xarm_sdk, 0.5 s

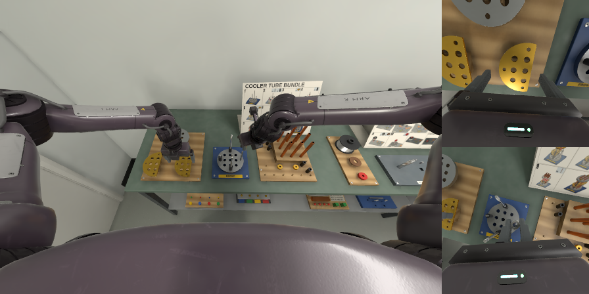R 503 -111 1039, 42 14 -90, 32 -95 0, 17. L 469 191 936, 0 0 -100, -2 -100 0, 106. Base. Head 0 56. Camera 127 0 1562, 55 0 -83, 0 -100 0
right.set_servo_cartesian([502.7, -111.1, 1038.7, -179.9, -26.2, 18.7])
right.set_gripper_position(130)
left.set_servo_cartesian([469.5, 190.8, 935.6, 179.7, 0.1, -0.9])
left.set_gripper_position(819)
base.move(0.0, 0.0, 0.0)
head.move(-0.1, 56.1)

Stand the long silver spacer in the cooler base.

right.set_servo_cartesian([497.5, -104.9, 1032.1, -179.8, -25.7, 19.1])
right.set_gripper_position(70)
left.set_servo_cartesian([470.3, 190.8, 935.4, 179.8, 0.1, -0.9])
